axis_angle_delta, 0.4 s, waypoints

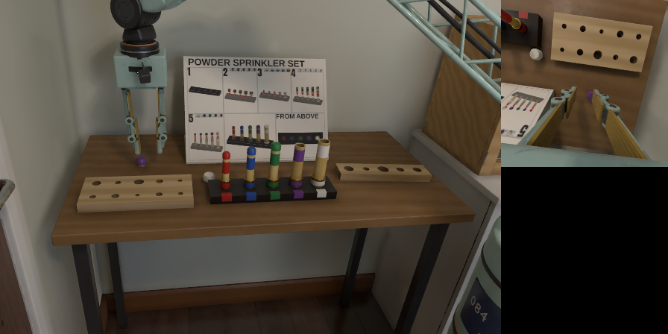R 837 -507 875, -2 2 -100, 100 0 -2, 43. Base. Camera 766 509 1368, -18 -86 -48, -98 17 6

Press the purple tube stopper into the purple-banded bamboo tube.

position: 2.4 -1.1 -1.5; rotation: -0.51 -0.86 0.01 1.6
base: 0.0 0.0 0.0
